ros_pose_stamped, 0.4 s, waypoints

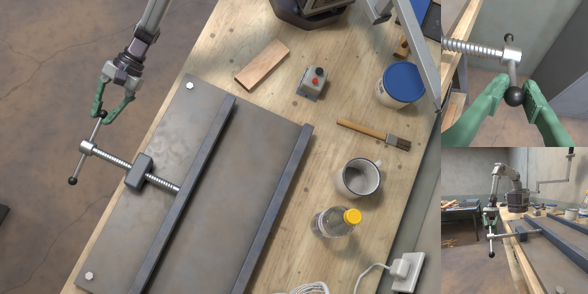R 619 190 966, 71 54 -45, 62 -78 5, 15. Camera 533 578 1949, -14 -22 -96, -94 34 6
pose: {position: {x: 0.6188, y: 0.1900, z: 0.9662}, orientation: {x: -0.799, y: -0.293, z: -0.503, w: 0.155}}
gripper: {position: 0.0152}

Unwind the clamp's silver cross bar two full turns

pose: {position: {x: 0.6156, y: 0.1869, z: 0.9462}, orientation: {x: -0.807, y: -0.298, z: -0.488, w: 0.147}}
gripper: {position: 0.0303}
